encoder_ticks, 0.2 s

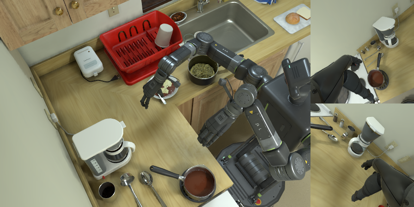R joints 103 75 -82 97 84 -73 18, 498 -423 190, 0 0 -100, 100 8 0, 90, tips 15 -6 125, 24 99 126, 6 99 126, -10 40 66, -22 39 60. L joints 122 3 -61 74 74 -115 66, 435 -42 420, 0 0 -100, -100 0 0, 96, tips 15 12 123, 21 -106 124, 4 -106 125, -13 -107 122, -28 -104 102. Torso joints 300. Camera 840 324 1485, -22 -48 -85, -86 50 -6
3218,2904,1116,3148,3001,1221,2252,90,15,-6,125,24,99,126,6,99,126,-10,40,66,-22,39,60,3432,2078,1355,2893,2889,736,2801,96,15,12,123,21,-106,124,4,-106,125,-13,-107,122,-28,-104,102,300

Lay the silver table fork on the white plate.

3219,2895,1118,3145,2999,1218,2258,90,15,-6,125,24,99,126,6,99,126,-10,41,65,-22,40,60,3432,2078,1355,2893,2889,736,2801,96,15,12,123,21,-106,124,4,-106,125,-13,-107,122,-28,-104,102,300
